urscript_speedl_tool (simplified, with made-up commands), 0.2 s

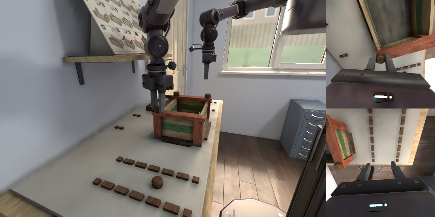R 237 125 855, 0 100 0, 29 0 96, 60. L -22 188 522, 0 100 0, 71 0 -71, 26. Camera 323, -1 34 94, 100 3 0

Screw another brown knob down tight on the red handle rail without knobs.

right: speedl(in_tool([0.000, 0.000, 0.000, 0.00, 0.00, 0.00]), a=5)
right: rq_move(116)
left: speedl(in_tool([0.000, 0.000, 0.000, 0.01, 0.00, 0.02]), a=5)
left: rq_move(160)
